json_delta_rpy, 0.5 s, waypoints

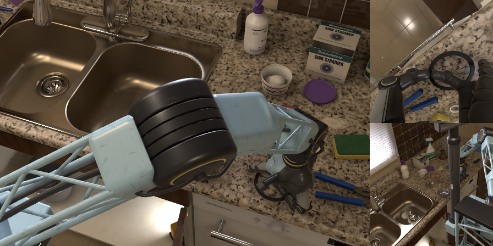R 575 579 937, 0 0 -100, -76 64 0, 2, tips 0 -16 158, 30 113 166, 0 10 160, -30 113 166. Camera 588 -57 2028, -25 56 -79, 93 36 -4

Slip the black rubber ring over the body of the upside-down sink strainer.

{"arm": {"position": {"x": -31.9, "y": -3.4, "z": 65.3}, "rotation": {"roll": -0.1, "pitch": 0.1, "yaw": 0.0}, "grip": 0.01, "thumb": {"thumb_x": 0.0, "thumb_y": 1.1, "thumb_z": -0.8}, "index": {"index_x": 0.0, "index_y": -12.2, "index_z": 7.2}, "middle": {"middle_x": 0.0, "middle_y": -4.6, "middle_z": -2.5}, "ring": {"ring_x": 0.0, "ring_y": -12.2, "ring_z": 7.2}}}
